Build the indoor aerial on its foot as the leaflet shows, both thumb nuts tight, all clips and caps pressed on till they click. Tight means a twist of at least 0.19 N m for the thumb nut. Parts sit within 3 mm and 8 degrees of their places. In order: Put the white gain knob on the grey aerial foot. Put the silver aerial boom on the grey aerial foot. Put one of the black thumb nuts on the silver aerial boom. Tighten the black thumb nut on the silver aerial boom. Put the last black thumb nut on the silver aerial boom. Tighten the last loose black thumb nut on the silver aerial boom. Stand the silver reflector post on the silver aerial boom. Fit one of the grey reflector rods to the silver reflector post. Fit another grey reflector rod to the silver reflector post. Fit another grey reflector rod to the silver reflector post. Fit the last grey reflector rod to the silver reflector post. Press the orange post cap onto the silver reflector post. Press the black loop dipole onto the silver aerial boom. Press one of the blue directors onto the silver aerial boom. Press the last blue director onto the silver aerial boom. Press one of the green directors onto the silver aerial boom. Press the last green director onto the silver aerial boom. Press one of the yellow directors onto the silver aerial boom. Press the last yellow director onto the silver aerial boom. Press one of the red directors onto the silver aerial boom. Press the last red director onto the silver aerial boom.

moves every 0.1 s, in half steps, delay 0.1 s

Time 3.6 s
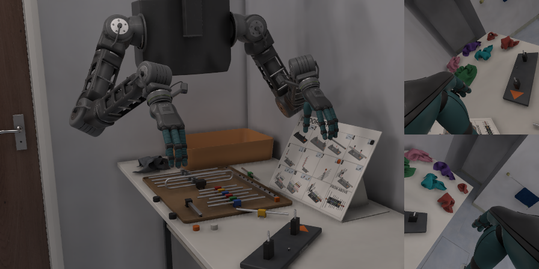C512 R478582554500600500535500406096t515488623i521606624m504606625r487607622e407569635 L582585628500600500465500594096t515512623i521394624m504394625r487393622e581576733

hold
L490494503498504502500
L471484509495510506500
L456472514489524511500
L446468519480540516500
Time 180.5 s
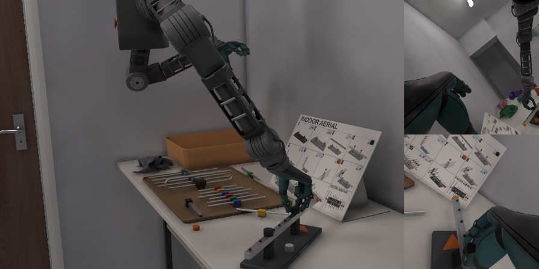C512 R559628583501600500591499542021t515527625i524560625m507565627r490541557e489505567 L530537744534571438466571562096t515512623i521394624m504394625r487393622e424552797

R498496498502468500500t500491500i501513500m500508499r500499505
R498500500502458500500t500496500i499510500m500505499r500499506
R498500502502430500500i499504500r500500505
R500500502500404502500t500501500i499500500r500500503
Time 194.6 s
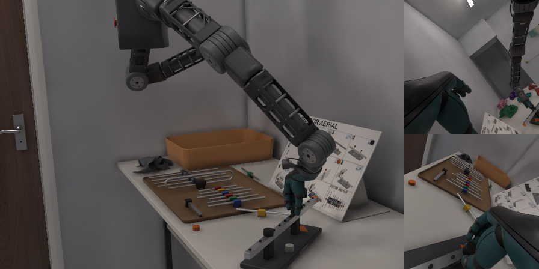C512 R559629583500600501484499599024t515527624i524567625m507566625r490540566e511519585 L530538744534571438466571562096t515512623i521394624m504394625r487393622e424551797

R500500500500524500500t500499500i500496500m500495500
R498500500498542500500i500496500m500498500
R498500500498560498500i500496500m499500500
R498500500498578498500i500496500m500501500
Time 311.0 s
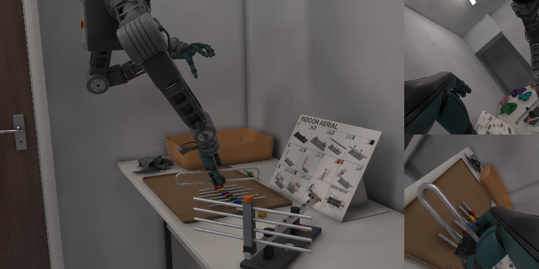C512 R508621632539592504484503599027t515526624i524567625m506568625r490543556e459508558 L495537744542571443458571557096t515512623i521394624m504394625r487393622e384551783

R522490398500518502500e447478485
R524490392500520502500e445480487
R529490380500524502500
R532492370498528500500
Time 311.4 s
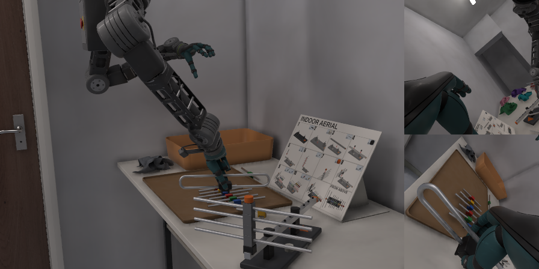C512 R513619608537593499499502600027t515526624i524567625m506568625r490543556e447505555 L495538744542571443458571557096t515512623i521394624m504394625r487393622e384551783

R531492366498530500500e450502501
R532492368498530500500e455512506
R534494369498530498500
R530500368498532498500
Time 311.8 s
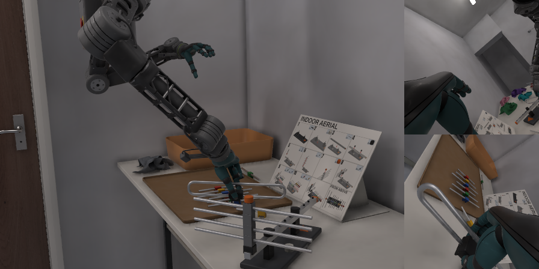C512 R520617576536593489523502597027t515526624i524567625m506568625r490543556e437507557 L495538744542571443458571557096t515512623i521394624m504394625r487393622e384551783

R530502368498534498500e493524509
R532504368498534498500e509524509
R533508366496534496500e517534514
R528518378496532496500e522542518
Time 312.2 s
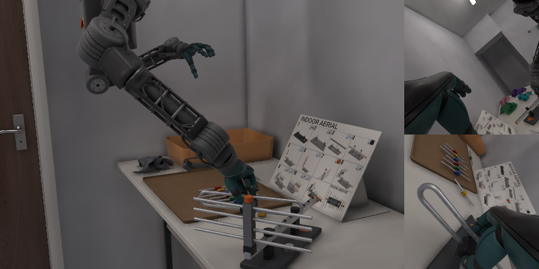C512 R525618551534592481544502590027t515526624i524567625m506568625r490543556e438514559 L495537744542571443458571557096t515512623i521394624m504394625r487393622e384551783

R521528406496526496500e530544519
R516530439498518496500
R507518472498508498500
hold
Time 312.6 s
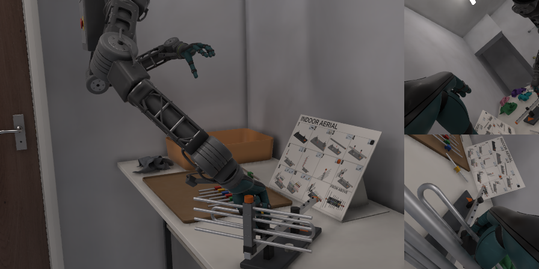C512 R528623537534591476555501583027t515526624i524567625m506568625r490543556e443522563 L495537744542571443458571557096t515512623i521394624m504394625r487393622e384551783

hold
hold
R502500500
hold
R500506498
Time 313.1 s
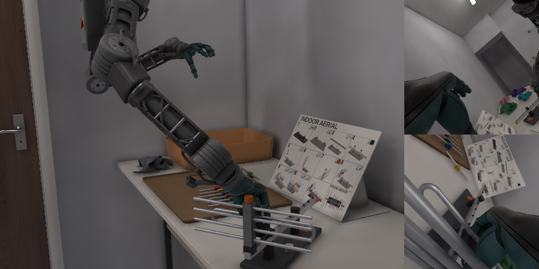C512 R529623537534591475555502583027t515526624i524567625m506568625r490543556e443522563 L495538744542571443458571557096t515512623i521394624m504394625r487393622e384551783

R498514498502498502500
R498516500
R500512500
R500510500
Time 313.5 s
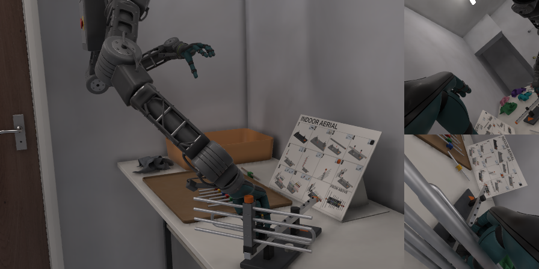C512 R528626537533591477555502584027t515526624i524567625m506568625r490543556e445524564 L495537744542571443458571557096t515512623i521394624m504394625r487393622e384551783

R500510500
R500512500
R500512500
R500510500500500500500
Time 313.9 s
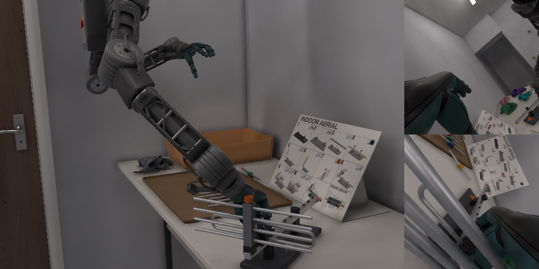C512 R529628537533591477555501584027t515526624i524567625m506567625r490543556e446526566 L495537744542571443458571557096t515512623i521394624m504394625r487393622e384551783

hold
hold
R498502500t502514497i499493498m500494498
R498494500t500502500i500499500m500499500
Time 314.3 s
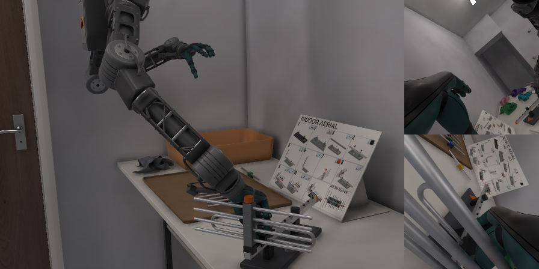C512 R528628537533591477555501584027t515525624i524567625m506567624r490543556e446526565 L495538744542571443458571557096t515512623i521394624m504394625r487393622e384551783

R494474503t500498500i500502500m500502500
R491450511502502500500t500498500i500503500m500503500
R491422529506510499500e434440472
R495408550512522497500i500502500m500501500r500499502e417446482
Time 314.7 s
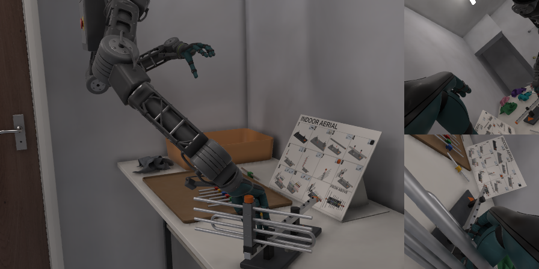C512 R527621538533592477556501583032t515523624i524569625m506570625r490543556e438518561 L495537744542571443458571557096t515512623i521394624m504394625r487393622e384551783

R501444578520538498500i500502500m500501500r500499505e424478501
R507502599526554496500r500499505e453506512
R508550589524548496500m500501501r500499506
R505570553514530497500r500499505
